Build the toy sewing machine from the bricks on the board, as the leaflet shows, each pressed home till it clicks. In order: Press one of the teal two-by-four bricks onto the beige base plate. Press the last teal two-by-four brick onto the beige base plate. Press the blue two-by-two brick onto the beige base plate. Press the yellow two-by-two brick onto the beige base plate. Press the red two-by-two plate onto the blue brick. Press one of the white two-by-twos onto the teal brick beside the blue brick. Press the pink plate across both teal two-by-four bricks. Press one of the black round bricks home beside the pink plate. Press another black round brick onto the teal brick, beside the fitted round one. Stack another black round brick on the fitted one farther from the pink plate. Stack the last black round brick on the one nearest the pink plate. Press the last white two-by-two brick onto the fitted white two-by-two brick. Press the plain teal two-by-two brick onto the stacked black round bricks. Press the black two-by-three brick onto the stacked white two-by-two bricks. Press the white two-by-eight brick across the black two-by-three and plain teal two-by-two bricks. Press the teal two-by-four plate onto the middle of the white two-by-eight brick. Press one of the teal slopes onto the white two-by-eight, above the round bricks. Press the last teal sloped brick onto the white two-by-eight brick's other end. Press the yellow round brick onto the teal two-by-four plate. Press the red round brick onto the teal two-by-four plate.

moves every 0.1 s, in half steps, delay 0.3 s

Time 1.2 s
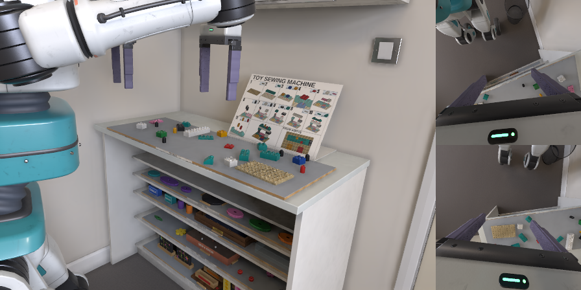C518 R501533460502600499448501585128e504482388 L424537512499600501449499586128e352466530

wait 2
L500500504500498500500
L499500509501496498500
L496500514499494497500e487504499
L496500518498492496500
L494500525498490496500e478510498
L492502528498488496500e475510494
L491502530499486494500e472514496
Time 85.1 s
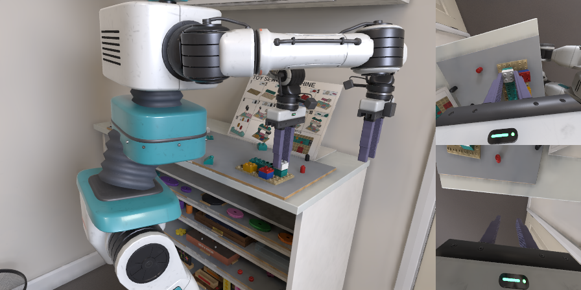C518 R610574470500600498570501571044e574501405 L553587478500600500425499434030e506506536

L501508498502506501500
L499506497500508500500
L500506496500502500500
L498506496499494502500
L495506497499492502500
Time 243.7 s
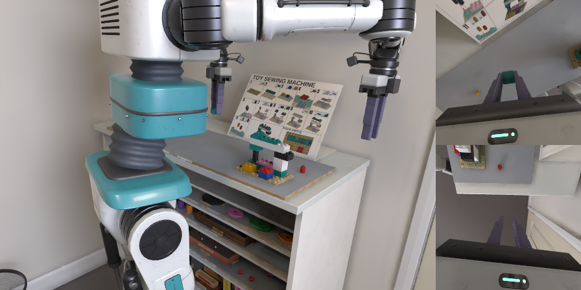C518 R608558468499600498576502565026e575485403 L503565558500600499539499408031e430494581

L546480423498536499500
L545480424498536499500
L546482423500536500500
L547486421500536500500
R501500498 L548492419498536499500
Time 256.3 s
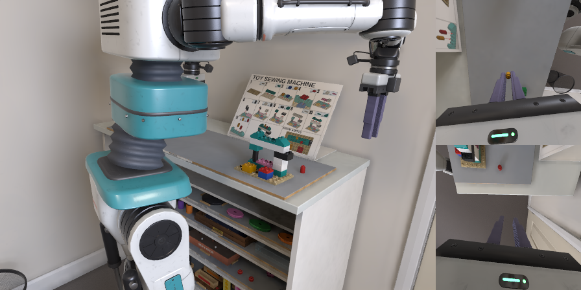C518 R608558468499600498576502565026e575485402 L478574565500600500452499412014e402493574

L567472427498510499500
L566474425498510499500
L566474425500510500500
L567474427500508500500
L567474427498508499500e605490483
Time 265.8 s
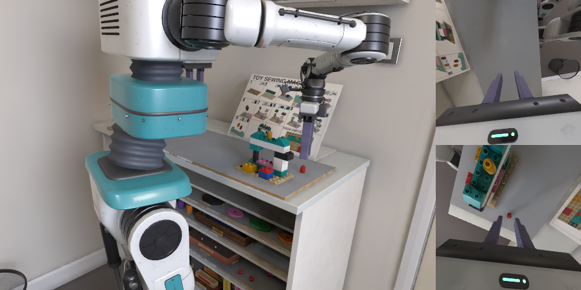C518 R570583488501600498539501592034e573496416 L479556559500600499429499430034e406491576

R502518501
hold
R500502500
hold
hold
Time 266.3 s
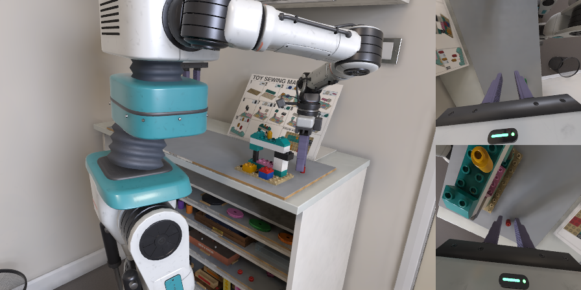C518 R569592489501600498535502594034e572501419 L477556563499600500429499430034e401491574

hold
hold
R500504500
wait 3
R503500499
R504500500
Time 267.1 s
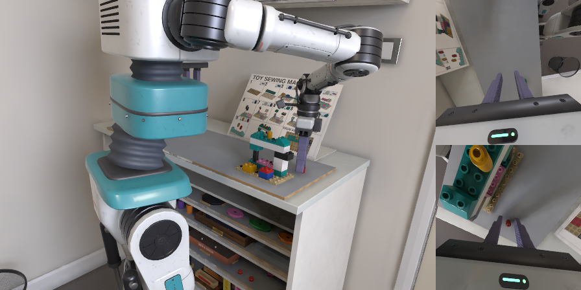C518 R569593489501600498535501594034e572502419 L477556562499600500429499430034e402491574

hold
hold
hold
R500500500500500500466
hold
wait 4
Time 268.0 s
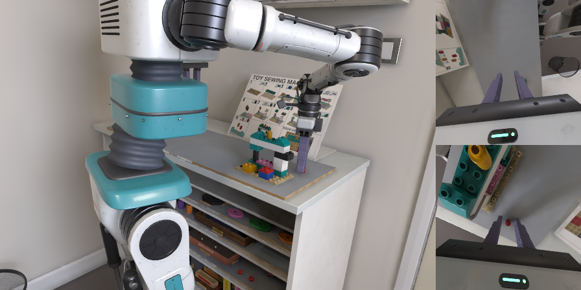C518 R570593489501600498535501594034e572502419 L477556562499600500429499430034e402491574

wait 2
R500492500e502490501
R500482500
R500470500
R500456500499502502500
R501440498499508502500
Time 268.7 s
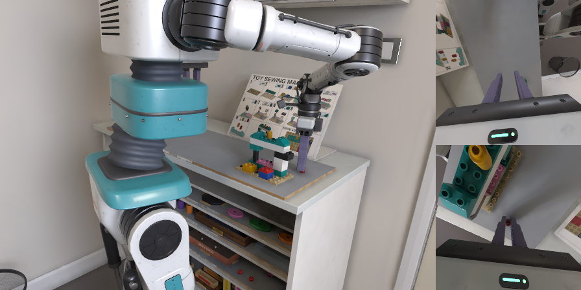C518 R570592489501600498535501594014e572501419 L477557562499600500429499430034e402491574

R501426498500512500500
R498416499500516500500
R498408499499522502500
R484408495499524502500
R464418489500524500500
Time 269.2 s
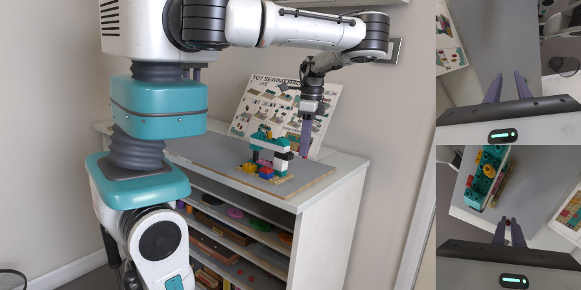C518 R570578489501600498540501592014e573494417 L477556562499600500429499430034e402491574

R438446482500524500500e499462487
R416474476499524502500
R414492475499520502500
R426502479499516502500
R447516486499510502500
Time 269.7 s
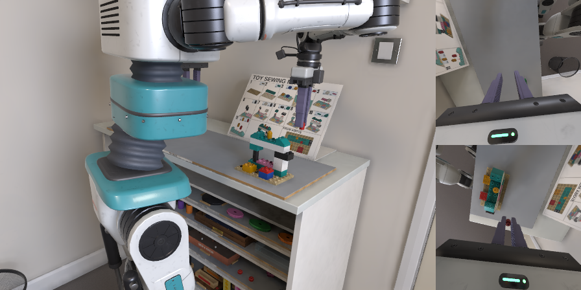C518 R562556487500600499560501580014e573482413 L477556562499600500429499430034e402491574

R468526491499504502500
R484526495
R497520498
R500510500
R502504501
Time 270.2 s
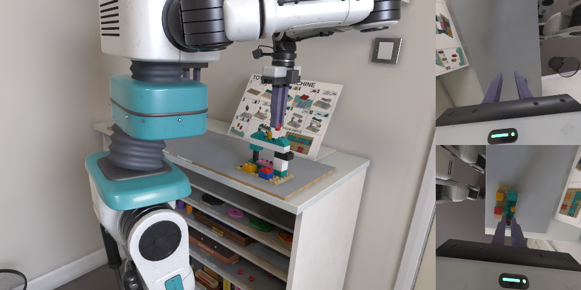C518 R544558482500600498569501572014e573481413 L477556562499600500429499430034e402491574

hold
R500500500
hold
R498504499
R498508499
R500510500
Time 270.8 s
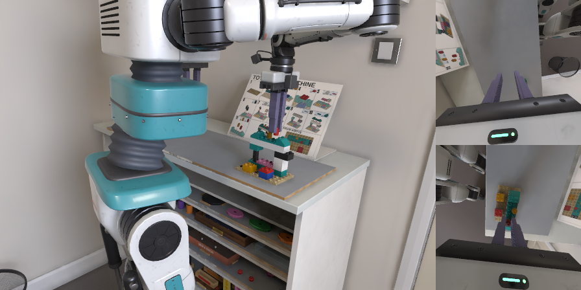C518 R544561482500600498569502572014e573483413 L477556562499600500429499430034e402491574

R500510500
R500510500
R500510500
R500508500
hold
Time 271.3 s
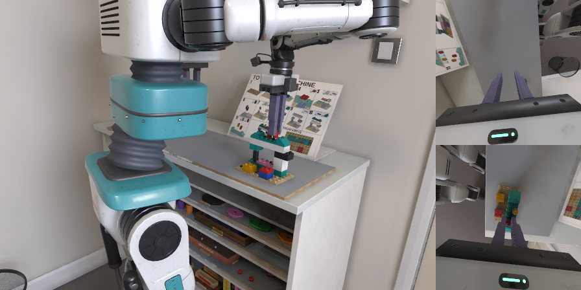C518 R544563482500600498569502572014e573484413 L477556562499600500429499430034e402491574

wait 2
R500500500
R500502500
hold
R498502499
R498502499
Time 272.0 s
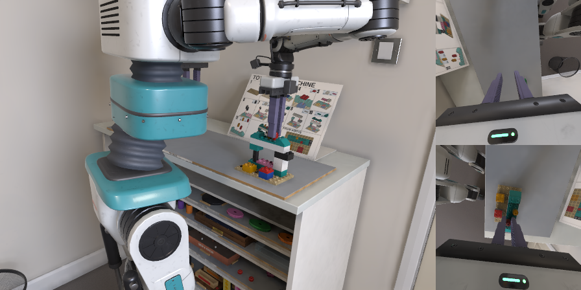C518 R544564482500600498569501572014e573485413 L477556562499600500429499430034e402491574

R498504499
hold
R500504500
hold
hold
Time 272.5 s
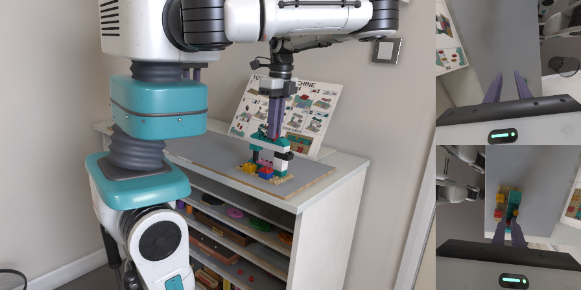C518 R543565482500600498569501572014e573485413 L477556562499600500429499430034e402491574

R498502499
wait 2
R500502500
R500504500
R500508500
R500510500
R500510500
hold
R500510500
R500512500
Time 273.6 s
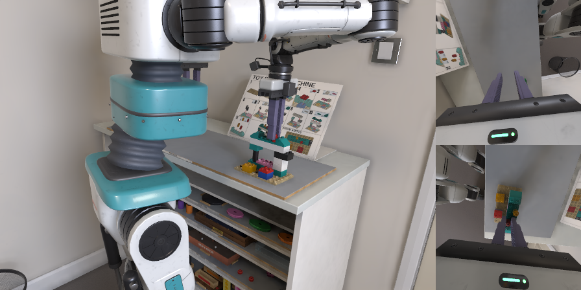C518 R543566482500600498569501572014e573485414 L477556562499600500429499430034e402491574

hold
hold
R500502500 L502504501
R500504500
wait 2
R500500500
hold
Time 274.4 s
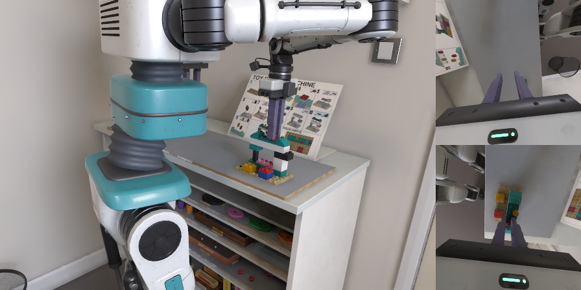C518 R543566482500600498569501572014e573485414 L477557563499600500429499430034e402491574

hold
hold
R500500500500500500540
R500500500500500500540
R500500500500500500540
R500500500500500500540
R500500500500500500527
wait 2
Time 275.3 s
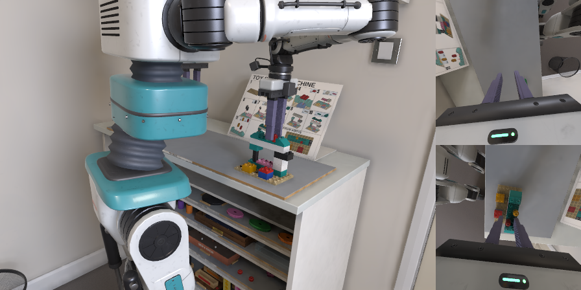C518 R543566482500600498569501572041e573485414 L477557562499600500429499430034e402491574

hold
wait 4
R500496500
R500494500
hold
hold
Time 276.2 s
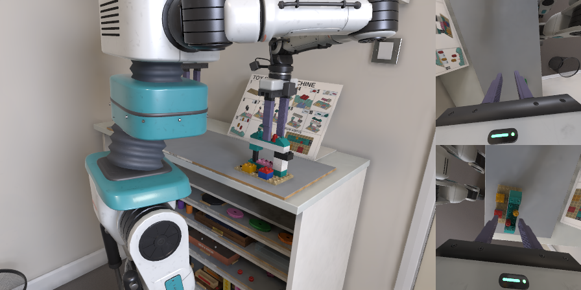C518 R543565482500600498569501572057e573485414 L477557562499600500429499430034e402491574

hold
R500498500
R500492500
R500480500
R500470500
R506458499
R515450498
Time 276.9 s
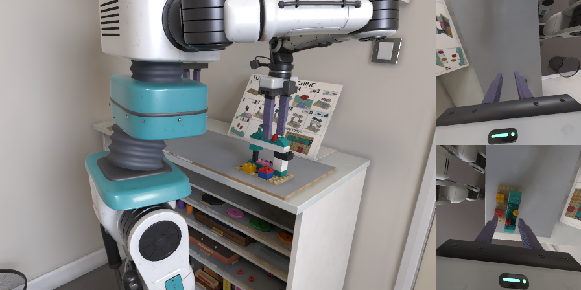C518 R543564482500600498569501572057e573485413 L477557562499600500429499430034e402491574

R540460492
R562478487
R574490483
R581496480
R580498482
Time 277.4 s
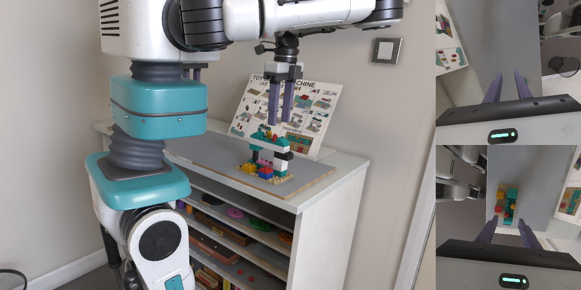C518 R548553481500600498569501572057e573480410 L477557563499600500429499430034e402491574

R579498483
R571500485
R560502488
R546502491
R538500493
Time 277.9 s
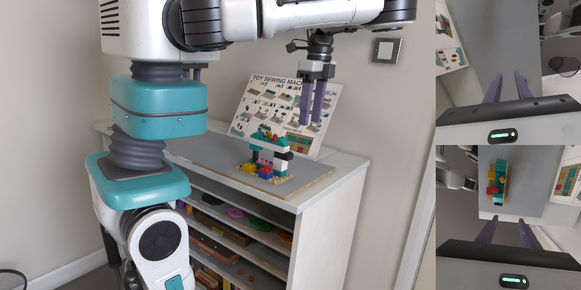C518 R569552476499600498569502572057e574481401 L477557562499600500429499430034e402491574

R527498495
R517498496
hold
hold
hold
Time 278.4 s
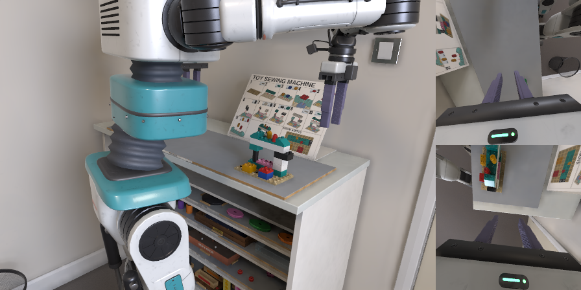C518 R582552474499600498569502572057e574482399 L477557562499600500429499430034e402491574

hold
hold
hold
hold
hold
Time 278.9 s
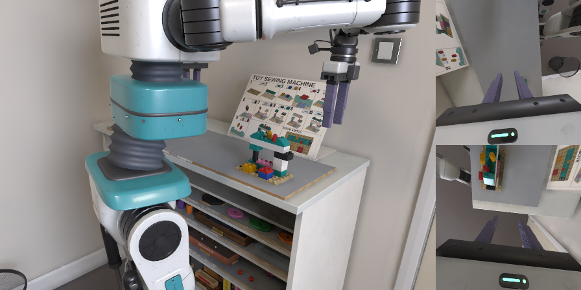C518 R582552473500600498569502572057e574482399 L477557562499600500429499430034e402491574

hold
hold
hold
hold
hold
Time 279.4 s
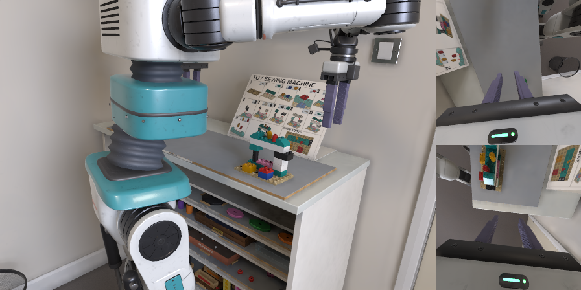C518 R582552473500600498569501572057e574482399 L477557562499600500429499430034e402491574

done
